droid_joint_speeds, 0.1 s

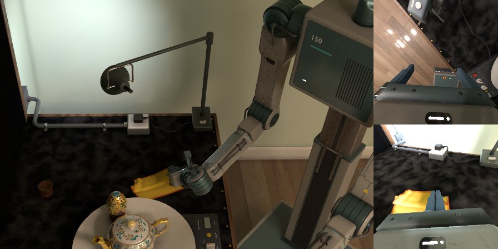R joints -3 1 82 -55 -98 -71, 369 -415 67, -25 -82 -52, -96 29 0, 1. L joints 43 0 59 0 -102 0, 724 240 236, 0 0 -100, 0 -100 0, 110. Torso joints 937. Camera 1374 432 1543, -57 -45 -69, -66 75 6

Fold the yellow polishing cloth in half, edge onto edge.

[0.01, 0.00, -0.02, 0.00, 0.00, 0.00, 0.97, -0.01, 0.00, 0.02, 0.00, -0.01, 0.00, 0.00, 0.000]
